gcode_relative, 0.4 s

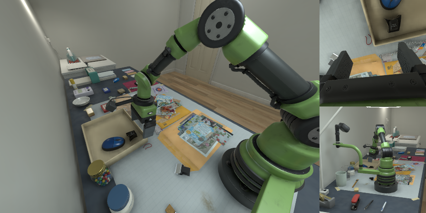R 334 205 123, 2 17 -98, 100 -9 0, 94. Camera 68 326 421, 63 -50 -60, -62 -79 0

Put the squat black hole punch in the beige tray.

M2
